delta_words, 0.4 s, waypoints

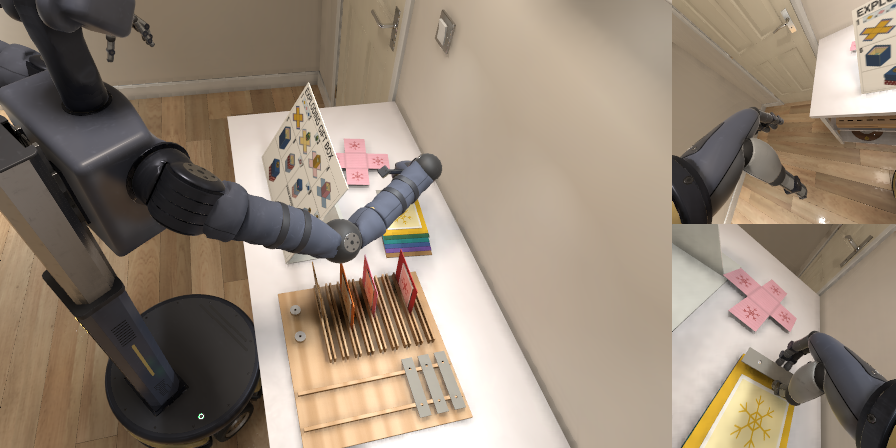R 244 944 896, 0 100 1, -11 -1 99, 22, tips 15 28 124, 24 64 126, 6 65 126, -10 43 56, -22 42 51. L -501 660 1096, 0 100 0, -66 0 -75, 96, tips 15 12 123, 21 -106 124, 4 -106 125, -13 -107 122, -28 -104 102. Base. Camera 1002, 5 78 63, 100 -6 0

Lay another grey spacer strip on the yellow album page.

R near 2 cw 1 close 14t501508498i500496499m500496499r500500500l501499501 L right 0 B500500500
